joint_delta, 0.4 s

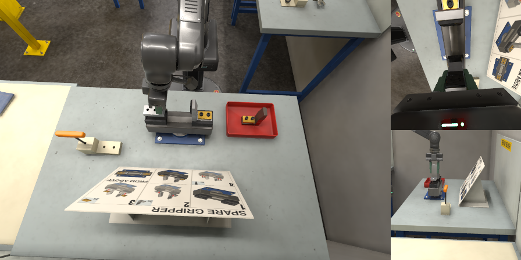R joints 1 28 89 -9 63 -85, 519 -101 188, 0 -14 -99, 100 -2 0, 36. Torso joints 486. Camera 830 10 719, -39 1 -92, -1 100 2

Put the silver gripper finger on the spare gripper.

R498500503500497503464
